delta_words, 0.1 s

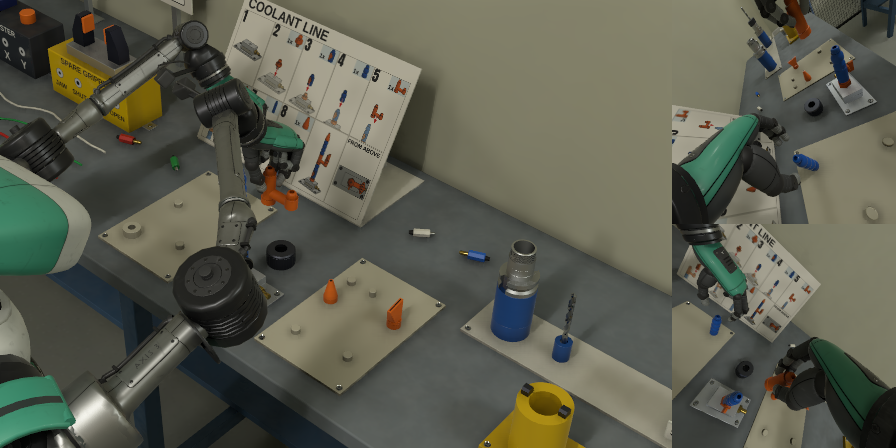R -75 1026 1410, 0 100 0, 65 0 76, 13, tips 15 33 124, 24 60 125, 6 61 125, -10 43 56, -22 42 51. L -136 1123 1620, 0 100 0, -87 0 50, 52, tips 15 -13 125, 24 -80 125, 6 -80 125, -10 -41 66, -21 -39 60. Camera 1249, 2 62 79, 100 -3 0

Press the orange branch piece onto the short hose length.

R left 28 down 4 near 2 tipaway 0 close 13t502518494i498492498m500491496r500500500l501499500 L right 0 open 1t500499499m500500500r500500500l500500500
